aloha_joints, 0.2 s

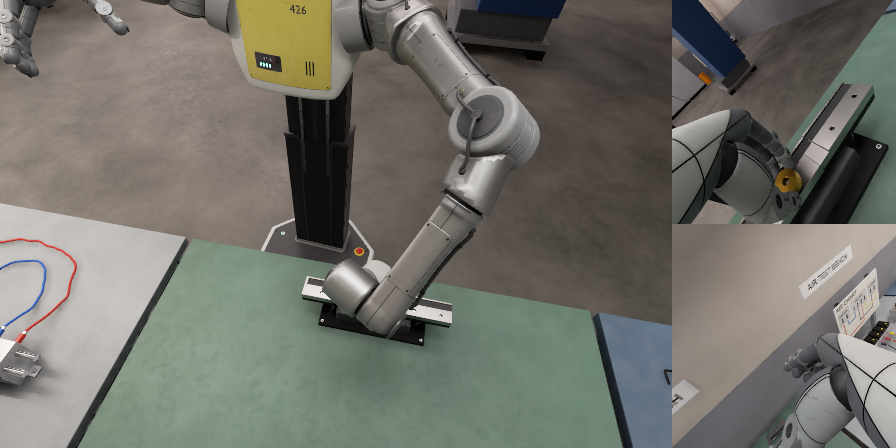R joints 104 68 -53 121 -109 92 -31, 561 -102 1511, 58 62 -53, 65 -74 -17, 104, tips 9 -10 133, 25 112 135, 7 113 135, -11 113 131. L joints 81 52 -119 77 -64 80 9, 510 330 960, 0 -1 -100, 94 -34 1, 21, tips 15 -31 133, 25 -68 135, 6 -69 135, -12 -65 132. Torso joints 890. Camera 911 333 1727, -60 -16 -79, -27 96 2
[1.417, 0.912, -2.079, 1.352, -1.123, 1.397, 0.152, 0.20, 0.015, -0.031, 0.133, 0.025, -0.068, 0.135, 0.006, -0.069, 0.135, -0.012, -0.065, 0.132, 1.808, 1.195, -0.918, 2.106, -1.900, 1.602, -0.541, 1.00, 0.009, -0.010, 0.133, 0.025, 0.112, 0.135, 0.007, 0.113, 0.135, -0.011, 0.113, 0.131, 0.890]

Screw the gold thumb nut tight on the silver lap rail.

[1.474, 0.872, -2.115, 1.454, -1.327, 1.386, -0.004, 0.06, 0.017, -0.054, 0.126, 0.023, -0.054, 0.130, 0.006, -0.064, 0.133, -0.012, -0.064, 0.132, 1.809, 1.194, -0.917, 2.106, -1.900, 1.602, -0.541, 1.00, 0.009, -0.010, 0.133, 0.025, 0.112, 0.135, 0.007, 0.113, 0.135, -0.011, 0.113, 0.131, 0.889]
